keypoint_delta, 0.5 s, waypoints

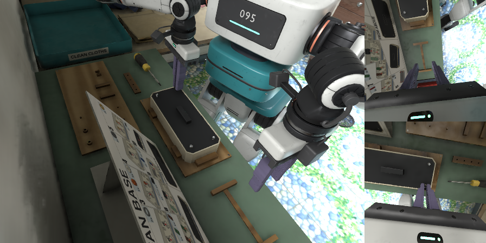R 32 511 626, 0 100 1, -47 -1 88, 8. L 212 429 243, 0 100 0, 88 0 47, 45. Base. Camera 583, 7 74 67, 100 -9 0

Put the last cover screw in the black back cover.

R500503502496499506503499492
